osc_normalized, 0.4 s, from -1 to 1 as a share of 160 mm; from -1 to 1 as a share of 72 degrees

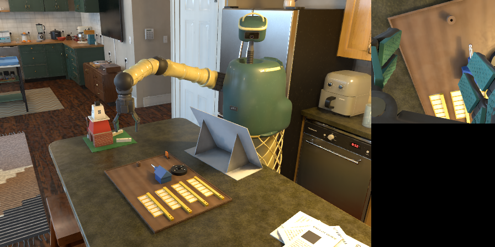R 972 -79 237, -1 -1 -100, -73 68 0, 84. Base. Camera 1785 1093 797, -67 -65 -36, -69 72 0

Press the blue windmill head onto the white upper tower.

[-0.145, 0.566, -0.324, -0.001, -0.001, 0.244, -0.49, 0.000, 0.000, 0.000]
